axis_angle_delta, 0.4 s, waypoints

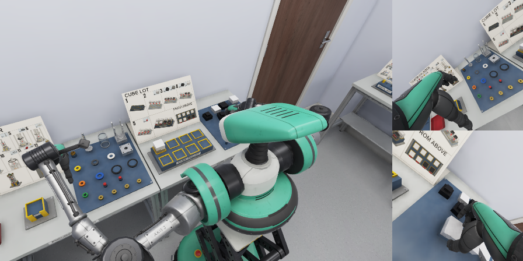R 511 -306 59, 1 0 -100, 100 1 1, 39, tips 15 10 125, 14 84 125, 6 44 74, -10 40 66, -21 40 60. L 369 565 333, -1 0 -100, -100 1 1, 96, tips 15 12 123, 21 -106 124, 4 -106 125, -13 -107 122, -28 -104 102. Base. Camera -225 442 1017, 57 -39 -72, -51 -86 6

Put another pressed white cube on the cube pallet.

right position: 0.0 0.0 -1.5; rotation: 0.13 0.69 0.71 0.7; gripper: 3.9; thumb: 0.0 0.0 0.0; index: 0.0 0.1 0.0; middle: 0.0 0.0 0.0; ring: 0.0 0.0 0.0; little: 0.0 0.0 0.0
left position: 0.0 0.0 0.0; rotation: -0.28 -0.73 0.62 0.5
base: 0.0 0.0 0.0
